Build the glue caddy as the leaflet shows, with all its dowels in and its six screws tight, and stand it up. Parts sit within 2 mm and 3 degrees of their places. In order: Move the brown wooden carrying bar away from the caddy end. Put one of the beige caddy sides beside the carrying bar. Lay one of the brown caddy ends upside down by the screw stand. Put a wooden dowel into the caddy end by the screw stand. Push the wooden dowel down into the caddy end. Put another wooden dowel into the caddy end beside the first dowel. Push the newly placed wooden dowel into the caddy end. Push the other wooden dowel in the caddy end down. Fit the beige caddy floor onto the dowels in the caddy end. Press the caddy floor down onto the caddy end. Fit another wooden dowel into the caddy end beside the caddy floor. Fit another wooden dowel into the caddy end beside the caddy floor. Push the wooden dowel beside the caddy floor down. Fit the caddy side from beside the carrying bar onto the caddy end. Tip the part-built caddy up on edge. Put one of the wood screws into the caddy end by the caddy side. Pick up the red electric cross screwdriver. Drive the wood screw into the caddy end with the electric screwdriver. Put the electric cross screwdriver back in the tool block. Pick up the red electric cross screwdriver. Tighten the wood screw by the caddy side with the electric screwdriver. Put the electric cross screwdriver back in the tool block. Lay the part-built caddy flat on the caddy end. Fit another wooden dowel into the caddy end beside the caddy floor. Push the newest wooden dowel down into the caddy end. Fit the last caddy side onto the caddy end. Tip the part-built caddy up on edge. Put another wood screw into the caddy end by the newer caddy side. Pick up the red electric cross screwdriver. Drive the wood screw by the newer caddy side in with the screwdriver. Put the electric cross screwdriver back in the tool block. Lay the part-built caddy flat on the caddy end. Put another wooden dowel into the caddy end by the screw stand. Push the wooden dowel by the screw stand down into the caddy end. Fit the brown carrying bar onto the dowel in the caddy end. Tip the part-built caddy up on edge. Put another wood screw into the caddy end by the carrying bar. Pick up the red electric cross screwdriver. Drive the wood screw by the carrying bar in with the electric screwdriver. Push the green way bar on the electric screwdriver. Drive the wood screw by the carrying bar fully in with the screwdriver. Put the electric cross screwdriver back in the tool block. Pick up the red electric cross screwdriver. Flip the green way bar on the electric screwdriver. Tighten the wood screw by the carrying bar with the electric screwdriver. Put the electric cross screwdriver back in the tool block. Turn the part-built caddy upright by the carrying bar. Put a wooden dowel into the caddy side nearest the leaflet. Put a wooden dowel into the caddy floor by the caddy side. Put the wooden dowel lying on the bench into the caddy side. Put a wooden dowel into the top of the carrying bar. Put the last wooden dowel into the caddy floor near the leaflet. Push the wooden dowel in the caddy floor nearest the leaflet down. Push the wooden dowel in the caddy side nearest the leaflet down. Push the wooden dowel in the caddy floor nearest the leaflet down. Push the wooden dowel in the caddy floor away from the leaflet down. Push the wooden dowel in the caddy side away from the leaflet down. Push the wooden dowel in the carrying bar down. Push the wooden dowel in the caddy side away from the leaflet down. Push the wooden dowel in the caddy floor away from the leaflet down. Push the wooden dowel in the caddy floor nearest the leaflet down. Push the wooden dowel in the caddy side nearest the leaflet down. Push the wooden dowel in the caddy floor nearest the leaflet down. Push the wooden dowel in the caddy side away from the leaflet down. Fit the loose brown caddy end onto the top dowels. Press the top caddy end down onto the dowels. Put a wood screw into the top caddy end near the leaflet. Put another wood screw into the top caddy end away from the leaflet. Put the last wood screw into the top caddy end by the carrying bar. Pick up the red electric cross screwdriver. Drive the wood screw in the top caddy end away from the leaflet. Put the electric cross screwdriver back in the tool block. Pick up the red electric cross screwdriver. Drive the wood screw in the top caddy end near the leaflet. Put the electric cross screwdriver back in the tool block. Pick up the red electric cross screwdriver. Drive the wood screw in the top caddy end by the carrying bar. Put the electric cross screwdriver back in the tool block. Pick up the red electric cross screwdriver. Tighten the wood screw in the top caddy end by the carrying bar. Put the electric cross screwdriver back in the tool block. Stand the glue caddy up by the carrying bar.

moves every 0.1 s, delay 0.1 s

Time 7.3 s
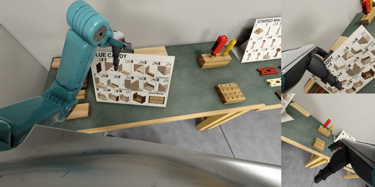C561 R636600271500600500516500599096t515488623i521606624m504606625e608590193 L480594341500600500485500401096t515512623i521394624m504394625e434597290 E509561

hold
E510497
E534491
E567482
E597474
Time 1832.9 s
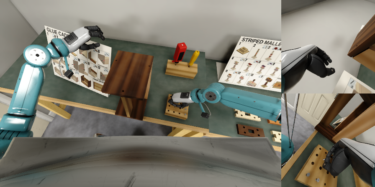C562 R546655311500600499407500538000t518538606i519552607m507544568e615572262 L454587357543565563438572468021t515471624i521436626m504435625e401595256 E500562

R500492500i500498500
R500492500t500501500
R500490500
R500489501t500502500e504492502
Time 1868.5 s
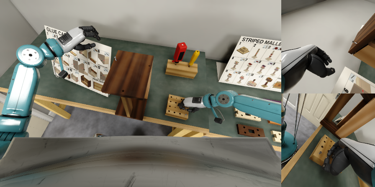C563 R566659309500600500407500537001t518535606i519559608m506543574e625568259 L454585358542565563438572468021t515471624i521436626m504435625e405593256 E500562

Rt500498500
Ri500496501
Rt500500499i500499500
Rt500504498i500499499m500500497
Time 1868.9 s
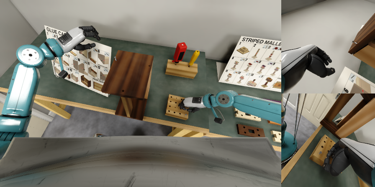C562 R561660307500600500407500538000t518534606i519555607m506543574e620569256 L450586357543565563438572468021t515471624i521436626m504435625e399594255 E500562

hold
Rt500504499i500498500m500500497
Ri500498500m500500497
Rm500500497
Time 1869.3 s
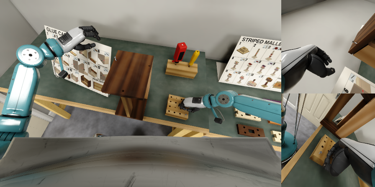C563 R566659309500600500407500537000t518536605i519555606m506543571e625568259 L454585358542565563438572468021t515471624i521436626m504435625e405593256 E500562

Ri500498500m500500497
Rm500500497
Rt500502499i500498500m500500497
R501501498t500503499i500497500m500500497
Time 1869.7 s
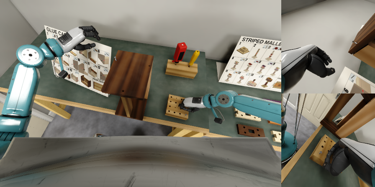C563 R566659309500600500407500537000t518537605i519554606m506544567e625568259 L454585358542565563438572468021t515471624i521436626m504435625e405593256 E500562

hold
Rt501503499m500501498
Ri501497499
Rt501503499m500501498
hold
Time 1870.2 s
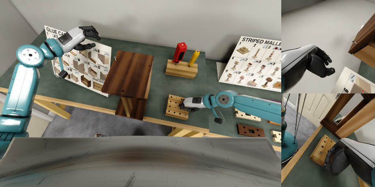C564 R566659309500600500407500537000t517538605i519553607m506544564e625568258 L454585358542565563438572468021t515471624i521436626m504435625e405593256 E500562

hold
hold
hold
R501499498
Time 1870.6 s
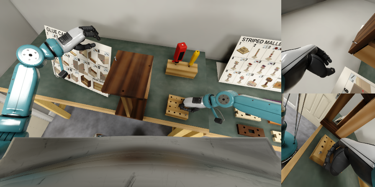C564 R566659309500600500407500537000t518538606i520553607m506545562e625568258 L454585358542565563438572468021t515471624i521436626m504435625e405593256 E500562

R501497498
R500496499
R500495500t501501499i500498499m500500502
R500495500m500499503
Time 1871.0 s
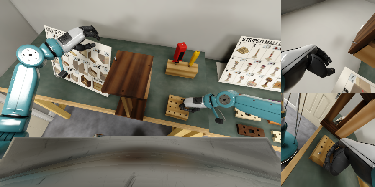C564 R566658308500600499407500537000t518538606i520553607m506545562e625567258 L454585358542565563438572468021t515471624i521436626m504435625e405593256 E500562

R500494500m500499504
R500493500i500499500
R500493500
hold
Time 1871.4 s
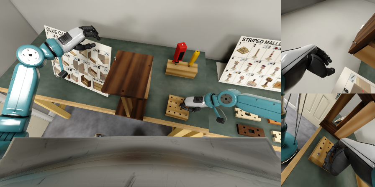C563 R566655308500600499407500537000t518537606i519553607m506544567e626566258 L454585358542565563438572468021t515471624i521436626m504435625e405593256 E500562

hold
hold
R500497500
R500495500
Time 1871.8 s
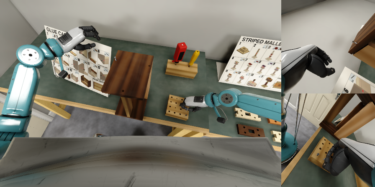C564 R566654308500600499407500537000t518537606i519553608m506544567e627565258 L454585358542565563438572468021t515471624i521436626m504435625e405593256 E500562

R500494500
R500493500
R501492500
R501492500
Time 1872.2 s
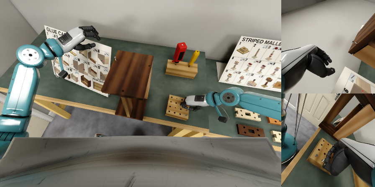C564 R566651308500600500407500537000t518538606i519553608m506544567e628563257 L454585358542565563438572468021t515471624i521436626m504435625e405593256 E500562

R500492500
R500493501
R500496501
hold
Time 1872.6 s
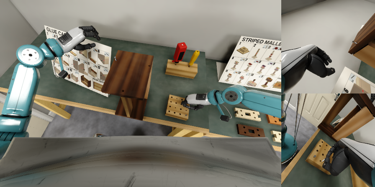C563 R566648308500600499407500537000t518538606i519553608m506544567e629562257 L454585358542565563438572468021t515471624i521436626m504435625e405593256 E500562

hold
R498495502
R494490504
R489484506t500501500i500498499m500500501
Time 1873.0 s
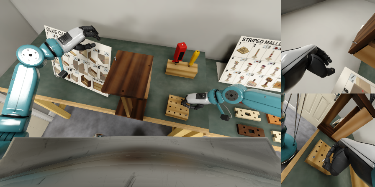C563 R565646309500600500407500537000t518538606i519553608m506544567e629561257 L454585358542565563438572468021t515471624i521436626m504435625e405593256 E500562

R486480508
R484478509
R484478509e498495510
R484478510
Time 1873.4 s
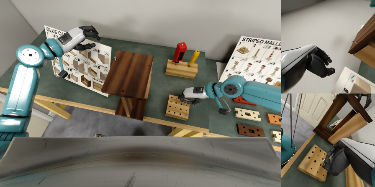C563 R559638312500600500407500537000t518537606i519553608m506544567e628560259 L454585358542565563438572468021t515471624i521436626m504435625e405593256 E500562

R484477510
R483477510
R483477509
R484478508
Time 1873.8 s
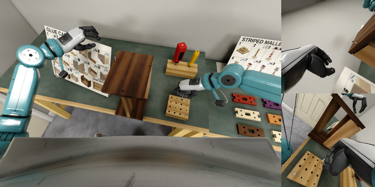C563 R551627317500600499407501537000t518537606i519553608m506544567e626559265 L454585358542565563438572468021t515471624i521436626m504435625e405593256 E500562

R484479508
R484479508
R485478508
R486477507
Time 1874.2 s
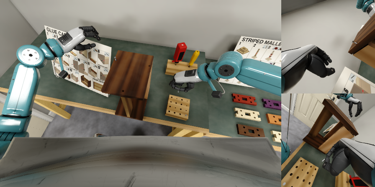C563 R546619320500600499407500537000t518537606i519553608m506544567e624559269 L454585358542565563438572468021t515471624i521436626m504435625e405593256 E500562

R488475507
R488474507
R489475506
R490474504
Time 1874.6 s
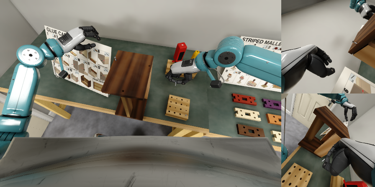C563 R540609323500600500407500537000t518537606i519553608m506544567e622558274 L454585358542565563438572468021t515471624i521436626m504435625e405593256 E500562

R490472502
R491472502
R491473503
R490474503
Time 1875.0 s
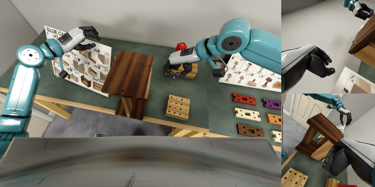C563 R536595324500600500407500537000t518537606i519553607m506544567e619554280 L454585358542565563438572468021t515471624i521436626m504435625e405593256 E500562

R489475503e494489512
R488476504
R488479505
R485484507
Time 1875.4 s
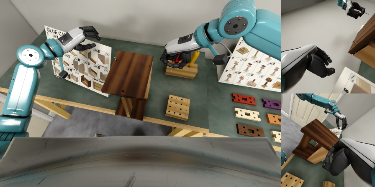C562 R526587324500600499407500538000t518537606i519553607m506544567e610551284 L450587357543565563438572468021t515471624i521436626m504435625e400594255 E500562

R481488509
R479494510
R478500511
R477505511
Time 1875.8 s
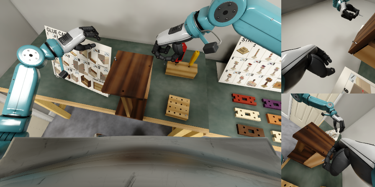C564 R522582330500600499407501537000t518537606i519553607m506544567e607550293 L454586358542565563438572467021t515471624i521436626m504435625e405593255 E500562

R477507511
R480507508
R483506505
R488505502
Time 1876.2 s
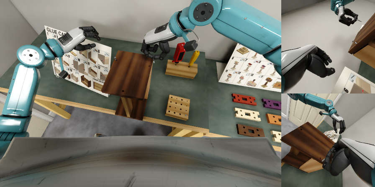C564 R513585334500600499407501537000t518537606i519553607m506544567e600552297 L454586358542565563438572467021t515471624i521436626m504435625e405593255 E500562

R492504501
R496503501
hold
hold
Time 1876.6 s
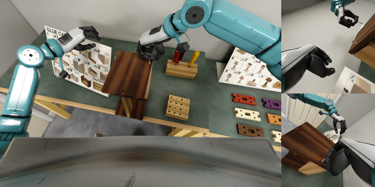C564 R511587334500600499407501537000t518537606i519553607m506544567e598552298 L454586358542565563438572468021t515471624i521436626m504435625e405593255 E500562

hold
R499500500
R498502500
R497504500
R497504500
R498504500
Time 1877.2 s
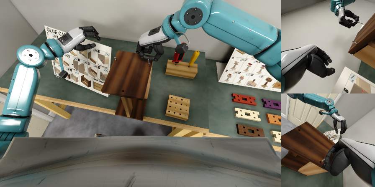C563 R510588334500600499407500537000t518537606i519553607m506544567e597553298 L454586358542565563438572468021t515471624i521436626m504435625e405593255 E500562

R500504500
R500503500
R500502500
hold
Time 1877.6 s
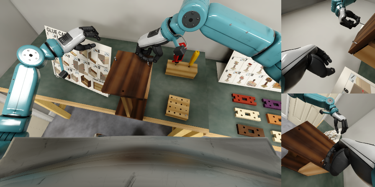C563 R510589334500600499407500537000t518537606i519553607m506544567e597554298 L454586358542565563438572468021t515471624i521436626m504435625e405593256 E500562

hold
hold
R501500500
R502500500
R502500499
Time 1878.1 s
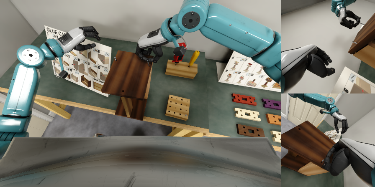C563 R510589334500600499407500537000t518537606i519553607m506544567e597554298 L454586358542565563438572468021t515471624i521436626m504435625e405593255 E500562

R502500499
R501500500
R500500501
hold
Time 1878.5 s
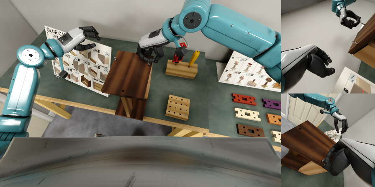C562 R506590332500600499407500538000t518537606i519553607m506544567e593555296 L450587357543565563438572468021t515471624i521436626m504435625e400594255 E500562

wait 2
R500501500
R501502500
R501503500
R500503501
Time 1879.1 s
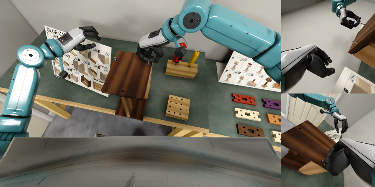C562 R506591333500600499407500538000t518537606i519553607m506544567e593555296 L450587357543565563438572468021t515471624i521436626m504435625e400594255 E500562

R500503500
R500503500
R500503500
R500503500
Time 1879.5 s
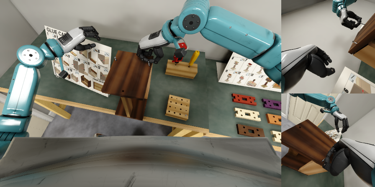C564 R511591334500600499407500537000t518537606i519553607m506544567e598555297 L454586358542565563438572468021t515471624i521436626m504435625e405593255 E500562

hold
hold
hold
R501502500
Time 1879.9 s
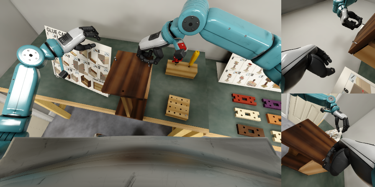C564 R511592334500600499407500537000t518537606i519553607m506544567e598555297 L454586358542565563438572468021t515471624i521436626m504435625e405593255 E500562

R502504499
R502504499
R502504500
R501504500
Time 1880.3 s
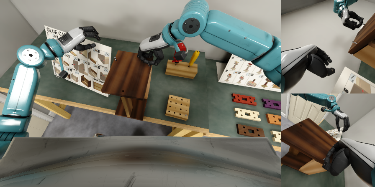C562 R507594332500600499407500538000t518537606i519553607m506544567e593557295 L450587357543565563438572468021t515471624i521436626m504435625e400594255 E500562

R501504500
R501504500
R500503500
R500502500
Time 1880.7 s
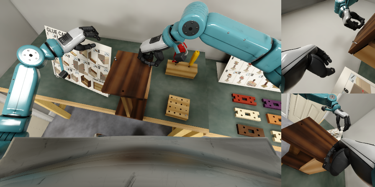C562 R507596332500600500407500538000t518537606i519553607m506544567e593558294 L450587357543565563438572468021t515471624i521436626m504435625e400594255 E500562

hold
hold
hold
Rt499501500
Rt501500500i500499500
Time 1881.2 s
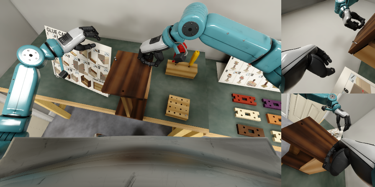C563 R512595334500600499407500537000t518537606i519553607m506544567e598557296 L454586358542565563438572468021t515471624i521436626m504435625e405593255 E500562

Rt500499500i500501500
Rt501498500i500502500
Rt500497500i500503500
hold
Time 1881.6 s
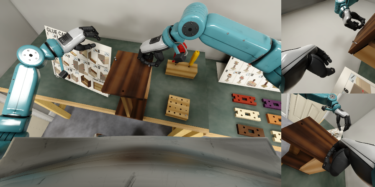C564 R512595334500600499407500537000t518536606i519554607m506544568e598557296 L454586358542565563438572468021t515471624i521436626m504435625e405593255 E500562

Rt499499500i499504500m500500502
Rt499501500m500500504
Rt500497500i499507500m500500502
Rt500496500i499506500m500500502
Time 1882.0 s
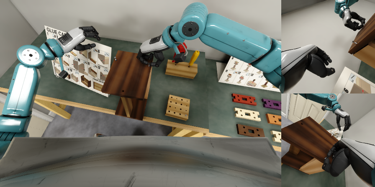C563 R512595334500600499407500537001t518534606i518558608m506544570e598557296 L454586358542565563438572468021t515471624i521436626m504435625e405593255 E500562

Rt500496500m500500502
hold
Rm500500502
Rm500500502
R500499500
R500497500
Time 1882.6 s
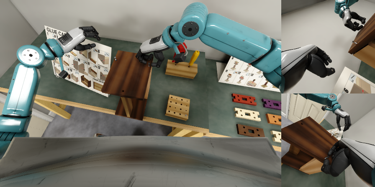C563 R512595334500600499407500537008t518530606i518564608m507543574e598557296 L454586358542565563438572468021t515471624i521436626m504435625e405593255 E500562

R500493500
R500490501
R501487501
R501484501
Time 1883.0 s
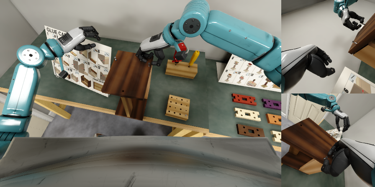C563 R512592334500600499407500537008t518530606i518564608m507543574e598555297 L454586358542565563438572468021t515471624i521436626m504435625e405593256 E500562

R500487500
R500494500
hold
hold
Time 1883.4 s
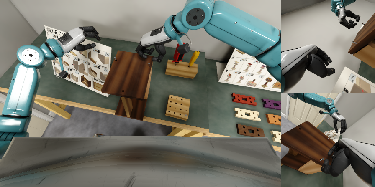C562 R507589333500600499407500538008t518530606i518564608m507543574e593554296 L450587357543565563438572468021t515471624i521436626m504435625e400594255 E500562

R508495498e508494498
R516491495
R526492491
R533496487
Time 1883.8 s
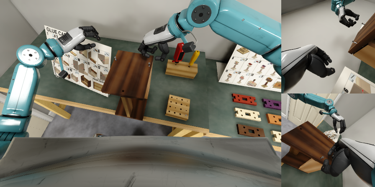C564 R517585333500600500407500537008t518530606i518564608m507543574e604551295 L454585358542565563438572468021t515471624i521436626m504435625e405593255 E500562

R536502485
R534507484
R532514482
R530520481
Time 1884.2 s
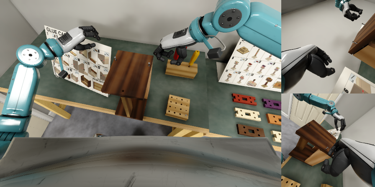C563 R531586326500600500407500537008t518530606i518564608m507543574e617551283 L454585358542565563438572468021t515471624i521436626m504435625e405593256 E500562

R528525481
R527527482
R526528482
R527528482
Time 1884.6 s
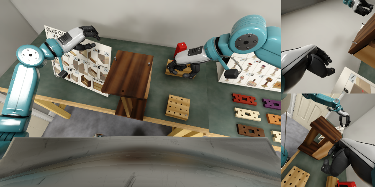C563 R542595319500600500407500537008t518530606i518564608m507543574e625552273 L454585358542565563438572468021t515471624i521436626m504435625e405593256 E500562

R527528483
R527527484
R526526484
R526527484
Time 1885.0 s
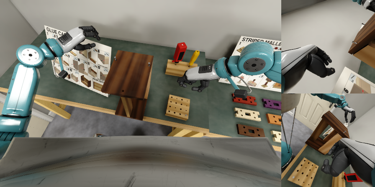C563 R555609311500600500407500537008t518530606i518564608m507543574e633549258 L454585358542565563438572468021t515471624i521436626m504435625e405593256 E500562

R522531485
R517534488
R509537492
R503539495
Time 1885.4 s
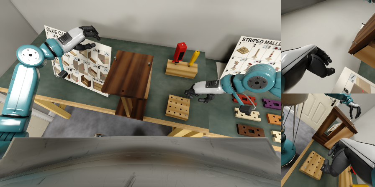C562 R559624303500600499407500538008t518530606i518564608m507543574e629551250 L450586357543565563438572468021t515471624i521436626m504435625e399594255 E500562

R499540496e494515506
R499539496
R498533497
R498526498
